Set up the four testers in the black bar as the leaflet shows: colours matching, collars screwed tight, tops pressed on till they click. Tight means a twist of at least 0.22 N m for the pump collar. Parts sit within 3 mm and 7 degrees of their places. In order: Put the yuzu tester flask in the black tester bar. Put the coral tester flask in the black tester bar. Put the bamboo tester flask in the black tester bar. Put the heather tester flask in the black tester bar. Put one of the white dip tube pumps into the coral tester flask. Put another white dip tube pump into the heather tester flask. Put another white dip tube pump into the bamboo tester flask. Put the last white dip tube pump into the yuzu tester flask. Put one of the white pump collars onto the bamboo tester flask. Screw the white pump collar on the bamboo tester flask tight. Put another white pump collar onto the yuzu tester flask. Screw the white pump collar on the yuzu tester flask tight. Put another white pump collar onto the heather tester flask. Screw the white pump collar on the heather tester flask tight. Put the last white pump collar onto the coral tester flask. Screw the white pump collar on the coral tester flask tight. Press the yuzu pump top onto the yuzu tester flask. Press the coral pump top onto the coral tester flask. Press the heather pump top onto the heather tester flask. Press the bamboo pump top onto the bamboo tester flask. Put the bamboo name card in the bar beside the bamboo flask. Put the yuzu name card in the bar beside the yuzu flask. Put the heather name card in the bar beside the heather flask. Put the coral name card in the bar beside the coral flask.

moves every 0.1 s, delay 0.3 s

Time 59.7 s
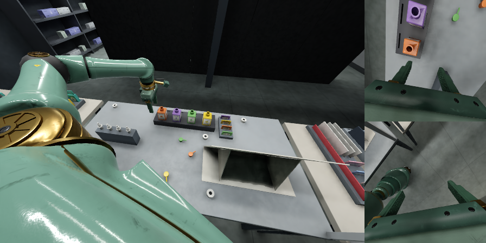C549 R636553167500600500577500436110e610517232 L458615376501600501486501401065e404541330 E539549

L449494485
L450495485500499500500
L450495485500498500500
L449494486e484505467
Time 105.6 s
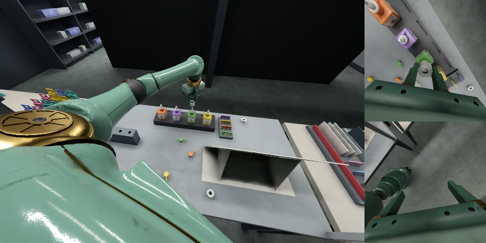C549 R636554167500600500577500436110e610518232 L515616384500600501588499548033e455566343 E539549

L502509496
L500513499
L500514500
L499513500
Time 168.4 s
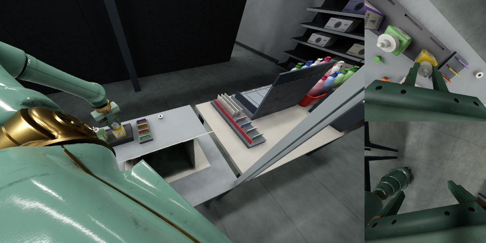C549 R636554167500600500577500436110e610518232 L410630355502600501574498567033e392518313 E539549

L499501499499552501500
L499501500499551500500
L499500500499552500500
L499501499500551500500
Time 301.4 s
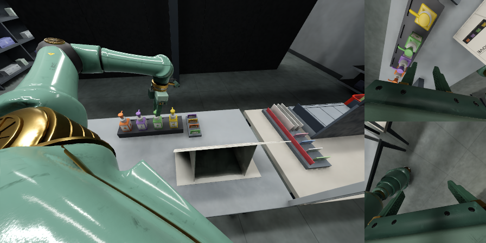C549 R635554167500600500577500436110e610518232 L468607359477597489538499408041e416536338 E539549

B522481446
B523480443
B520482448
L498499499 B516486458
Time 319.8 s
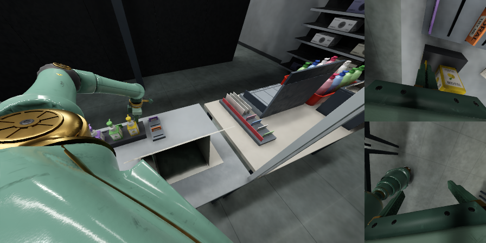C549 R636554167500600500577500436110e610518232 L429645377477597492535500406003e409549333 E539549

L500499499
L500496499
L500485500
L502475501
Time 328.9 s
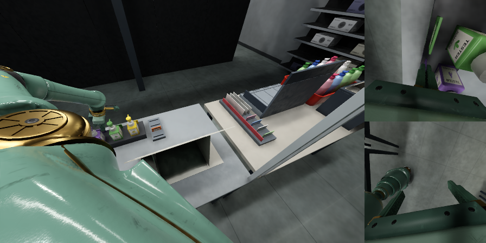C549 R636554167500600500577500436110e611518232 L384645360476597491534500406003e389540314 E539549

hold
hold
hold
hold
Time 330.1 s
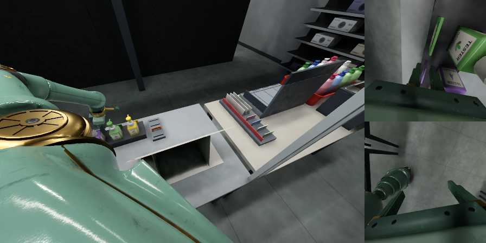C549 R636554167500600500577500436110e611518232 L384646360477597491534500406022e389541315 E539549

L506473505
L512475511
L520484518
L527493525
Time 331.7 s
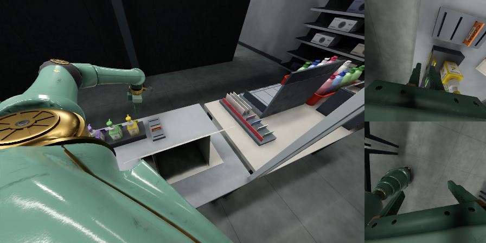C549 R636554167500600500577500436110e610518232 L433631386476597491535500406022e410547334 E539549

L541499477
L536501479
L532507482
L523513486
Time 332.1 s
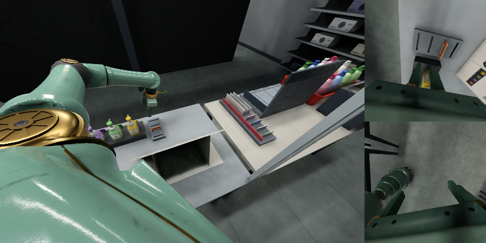C549 R636554167500600500577500436110e610518232 L453631377476597491534500406022e416548337 E539549

L513517492e511504504
L505516497
L501508499
L500502499
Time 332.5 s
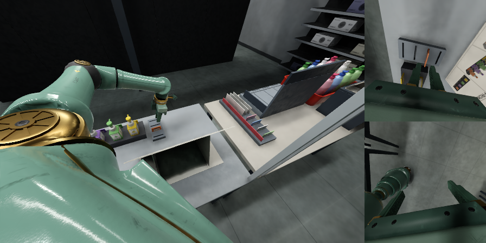C549 R636554167500600500577500436110e610518232 L465635370476597491535500406022e422550340 E539549

hold
hold
L499508500
L498517499501500500500
L498522499
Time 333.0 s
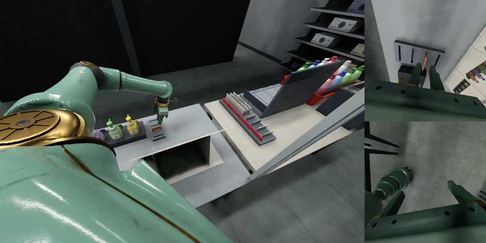C549 R636554167500600500577500436110e610518232 L466638370477597491535499406022e424551341 E539549

L499523500
L499521500
L500516499
L499508499
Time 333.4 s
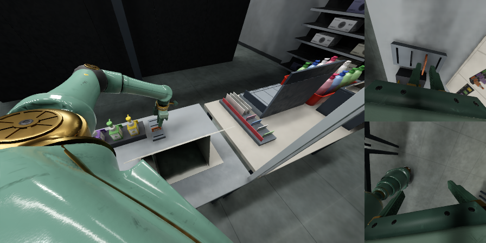C549 R636554167500600500577500436110e610518232 L466644369477597491535500406022e425554341 E539549

L499502500
hold
hold
L500500500500499500478
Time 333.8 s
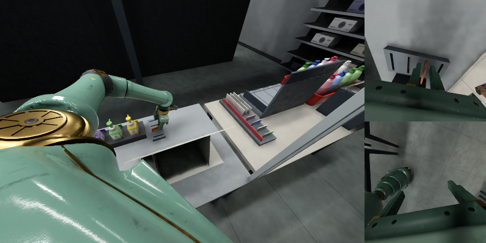C549 R636554167500600500577500436110e610518232 L466651369477597491535500406022e428557341 E539549

hold
L500500499500500500500
hold
L500497500
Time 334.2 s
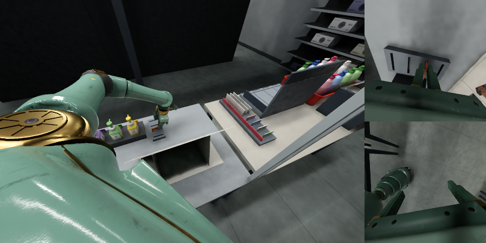C549 R636554167500600500577500436110e610518232 L465652369477597491535500406010e428557341 E539549

L500487500
L499475500
L495464502
L489457504
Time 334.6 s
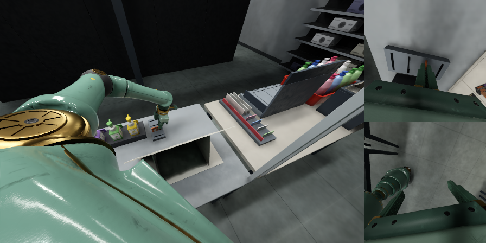C549 R636554167500600500577500436110e610518232 L465650369477597491535500406003e428557341 E539549

L477459509
L464466514
L454479517499500500500
L449491519
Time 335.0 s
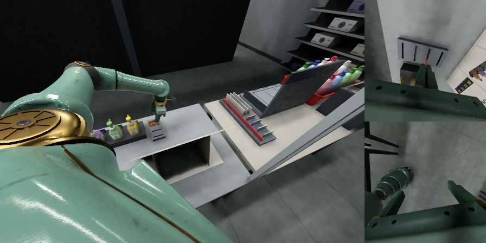C549 R636554167500600500577500436110e610518232 L462635371477597492535501406003e421551340 E539549

L447498520
L447500519
L446501516
L445501511
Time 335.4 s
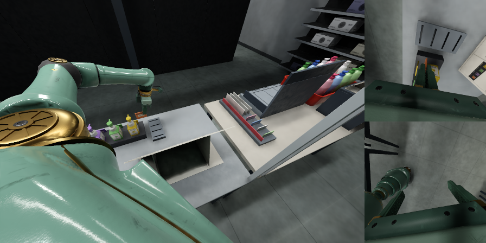C549 R636554167500600500577500436110e611518232 L442627379477597491535499406003e411546335 E539549

L443501504
L444500498
L445500491
L447500484
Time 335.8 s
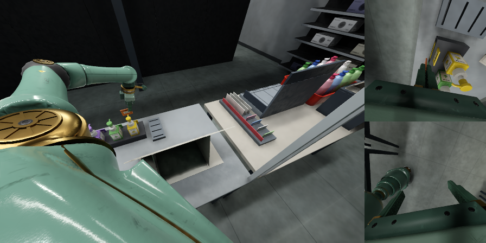C549 R636554167500600500577500436110e610518232 L419628385477597491535499406003e404545330 E539549

L449501477
Re501500500 L451501473e478491474
L452500469e478492471
L456501466
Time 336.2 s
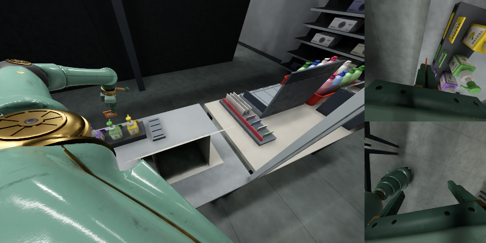C549 R636554167500600500577500436110e611518232 L396628380477597491535500406003e396542323 E539549

L458500467
L461501470
L466505474
L472511478
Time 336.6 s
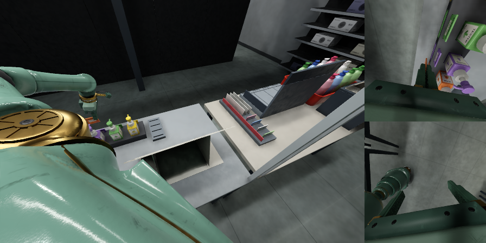C549 R636554167500600500577500436110e611518232 L375629367477597492535500406003e387538311 E539549

L483516487
L493519493
L501516491e500504500
L504512486e497502495
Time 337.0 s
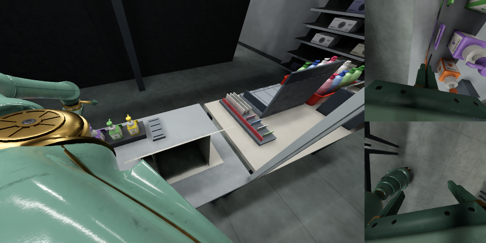C549 R636554167500600500577500436110e611518232 L361632357477597492535500406003e383536304 E539549

L504506489
hold
hold
hold
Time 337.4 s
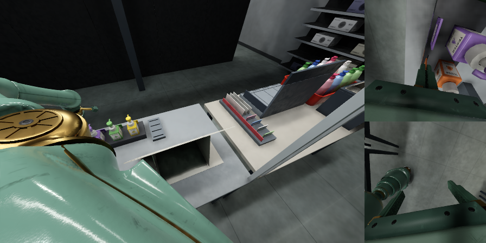C549 R636554167500600500577500436110e611518232 L362639352476597492535500406003e383537304 E539549

hold
hold
L499501501498500503500
L498503502497500507500
L498504502498500506500
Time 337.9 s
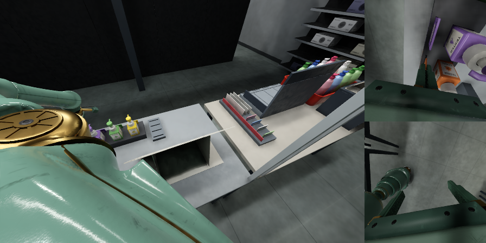C549 R636554167500600500577500436110e611519232 L362639352477597492535500406003e383537303 E539549

L500505501
L499505499
L501504500
L502503501
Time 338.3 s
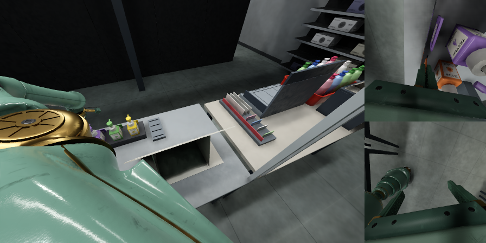C549 R636554167500600500577500436110e610518232 L361641353471595489535500406003e384538306 E539549

L502503500501500498500
L500503499502500495500
L500500500500500501500
hold
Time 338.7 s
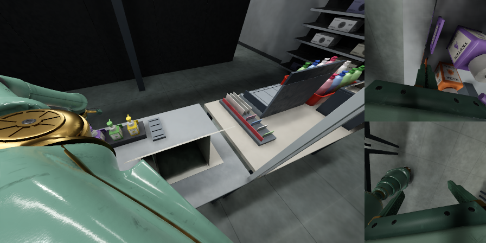C549 R636554167500600500577500436110e611519232 L362643353470595489535500406003e385539308 E539549

hold
hold
hold
hold
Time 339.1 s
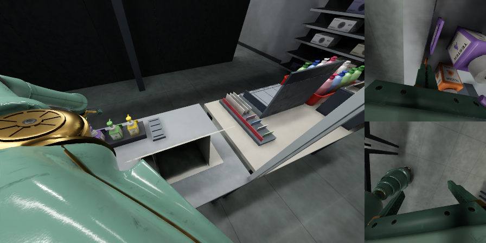C549 R636555167500600500577500436110e611519232 L362643353470595489535500406003e385539308 E539549

L500500500500500499500
L499502499500500496500
L499504499502500494500
L499507499502500495500
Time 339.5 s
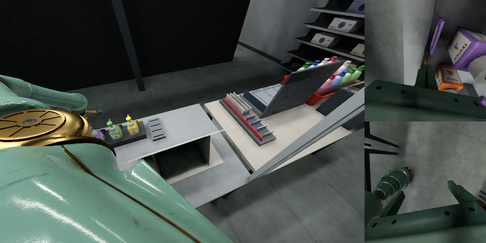C549 R636555167500600500577500436110e611519232 L362643353470595489535500406003e385539308 E539549

L500500500500500500500
L500500500499500501500
hold
hold
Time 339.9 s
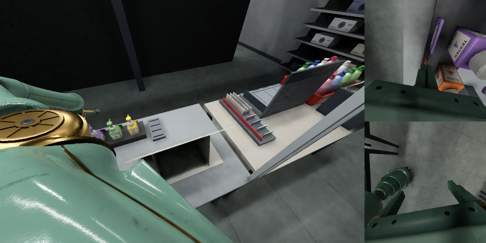C549 R636555167500600500577500436110e610519233 L361643353476597491535500406003e384539307 E539549

hold
hold
L501494499501500498500
L501488497501500497500
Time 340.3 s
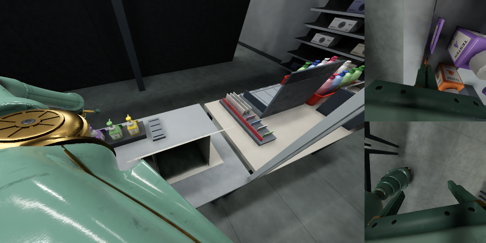C549 R636555167500600500577500436110e611519232 L362643353475596491535500406003e384539307 E539549

L500490497
hold
hold
hold
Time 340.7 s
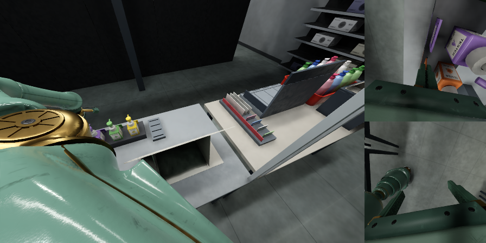C549 R636554167500600500577500436110e611518232 L362640352478597492535500406003e383537304 E539549

hold
hold
hold
L500500499
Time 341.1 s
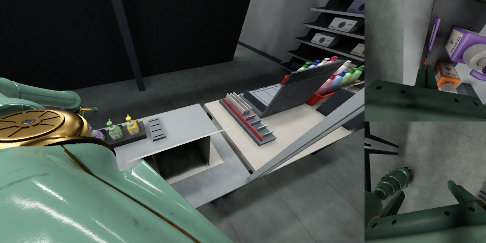C549 R636554167500600500577500436110e611518232 L362640352478597491535500406003e383537304 E539549

hold
L500500499
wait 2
L500500501500500503500
L499500503498501507500
L498501503498501508500
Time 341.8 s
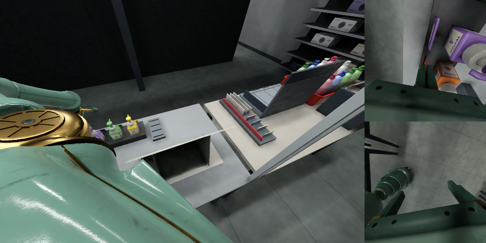C549 R636554167500600500577500436110e611519232 L362640352478597491535500406003e383537304 E539549

L499503502
L499505500
L500505499
L502503500
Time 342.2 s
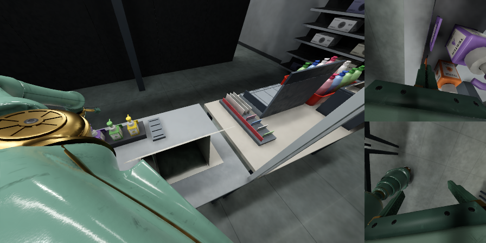C549 R636554167500600500577500436110e611519232 L362640353471595490534501406003e384537306 E539549

L503502500500500498500
L501503500501500496500
L499505500502500495500
L498505499502500496500
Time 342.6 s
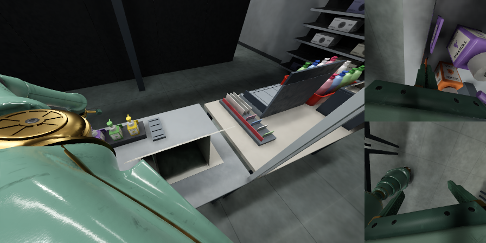C549 R636554167500600500577500436110e611519232 L362642353470595490534501406003e385538308 E539549

L500499500499500502500
hold
hold
hold
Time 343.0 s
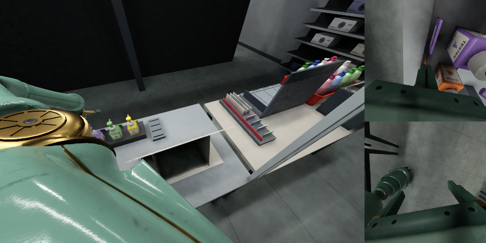C549 R636555167500600500577500436110e610519233 L362643353475597492534501406003e384538308 E539549

hold
hold
L500501500501500499500
L499502500501500497500
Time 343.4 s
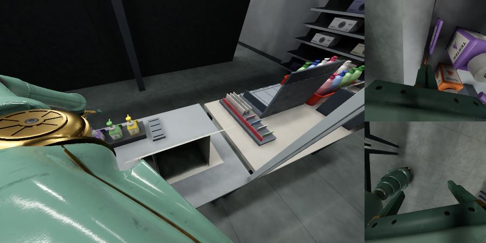C549 R636555167500600500577500436110e610519232 L362643353473596490534500406003e385538308 E539549

L498504500501500497500
L499506500501500498500
L500500500500500500500
hold
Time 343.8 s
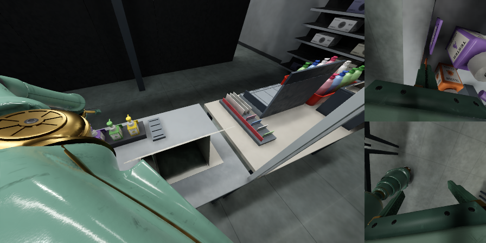C549 R636555167500600500577500436110e610519232 L362643353475596491534500406003e385538308 E539549

hold
hold
hold
hold
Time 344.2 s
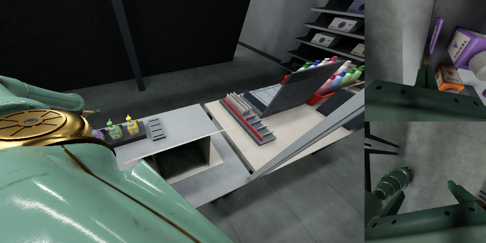C549 R636554167500600500577500436110e611518232 L362643352476597491534500406003e385538307 E539549

L499500500501500500500
L499499499
hold
L499502499
L499504499
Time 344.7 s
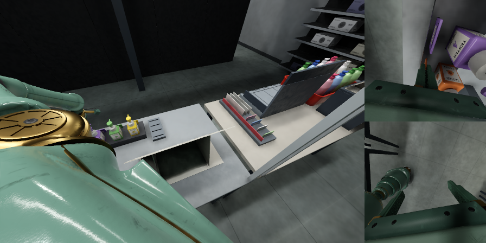C549 R636554167500600500577500436110e611519232 L362643352476597491534500406003e385538307 E539549

L499505500
L500506500
L500506500
L499505500
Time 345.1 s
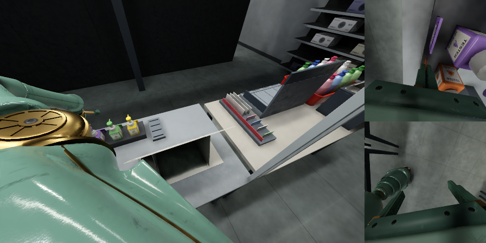C549 R636555167500600500577500436110e611519232 L362644352476597492534501406003e385538307 E539549

L500503500
L500502500
L500500500
hold
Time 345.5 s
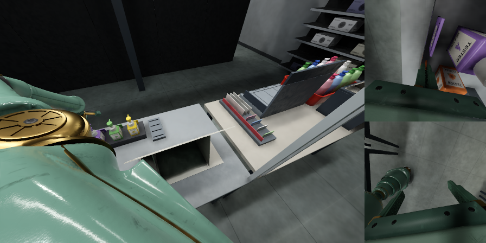C549 R636554167500600500577500436110e611519232 L362646352476597492534500406003e386539309 E539549

hold
hold
hold
hold
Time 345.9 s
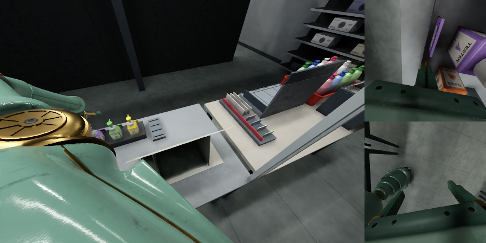C549 R636554167500600500577500436110e611519232 L362646352476597492534500406003e386539309 E539549

L499500500500500500516
hold
L500500500
hold
L500493499
L500482499
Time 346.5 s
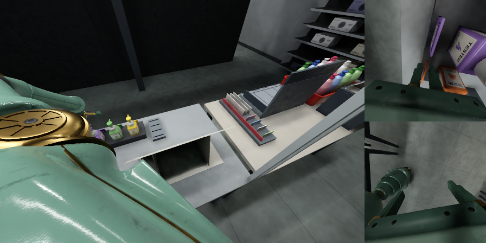C549 R636555167500600500577500436110e611519232 L361646352476597492534500406019e386539309 E539549

L500469499
L500457500
L500452500
L500453500
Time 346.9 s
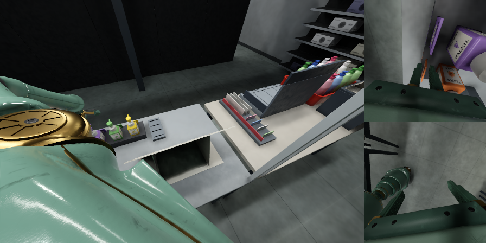C549 R636554167500600500577500436110e611518232 L362643352476597492534501406019e384538307 E539549

L500459500e495487482
L500468500e496493486
L500481500e498496492
L500492500e500497498
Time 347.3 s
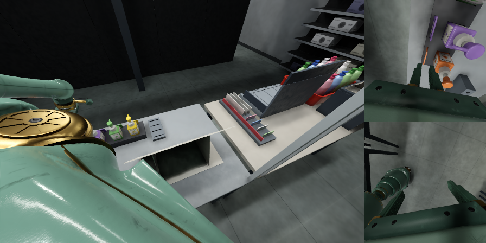C549 R636555167500600500577500436110e611519232 L362623352476597492534501406019e380529297 E539549

hold
hold
hold
hold
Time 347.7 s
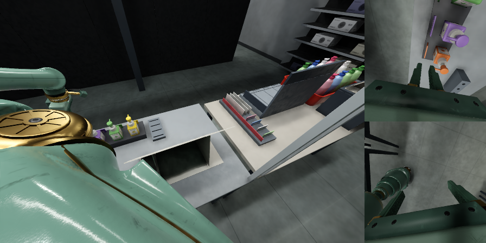C549 R636555167500600500577500436110e611519232 L361614352476597492534501406019e379527293 E539549

L501489498500500499540
L504478496500500499540
L511472490500500500540
L518471483500500500540
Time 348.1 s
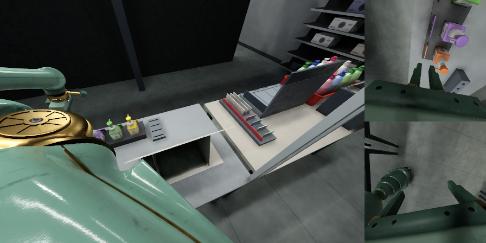C549 R636554167500600500577500436110e611518232 L362614352476597492534500406019e380527293 E539549

L526475476500500500540
L531481471500500500522e501481474
L532485470e502484475
L529487472e503485479
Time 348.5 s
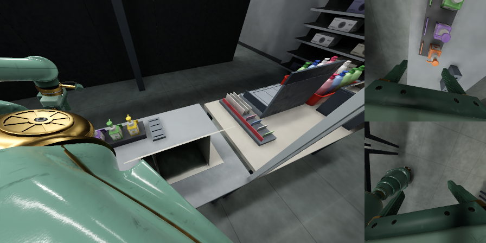C549 R636554167500600500577500436110e611518232 L367602347476597492534501406098e379520286 E539549

L523490478499499499500e503487485
L517493485
L509497492
hold
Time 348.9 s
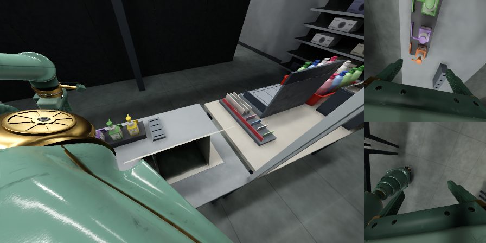C549 R636554167500600500577500436110e610519232 L380595335475597493534501406109e380512275 E539549

hold
hold
hold
hold
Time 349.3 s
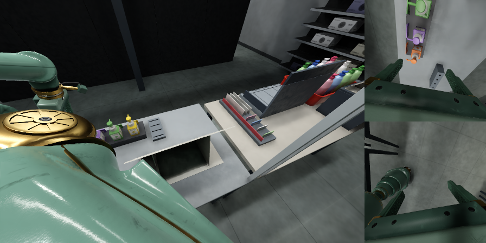C549 R636555167500600500577500436110e611519232 L383594332476597492534501406109e381510273 E539549

hold
hold
hold
hold
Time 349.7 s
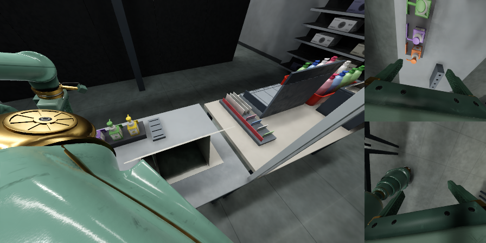C549 R636555167500600500577500436110e611519232 L383594332476597492534500406109e381510273 E539549

hold
hold
hold
hold
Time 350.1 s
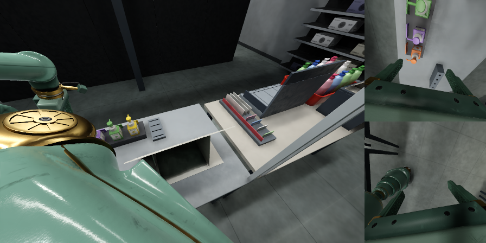C549 R636555167500600500577500436110e611519232 L383594332476597492534500406109e381510273 E539549

done
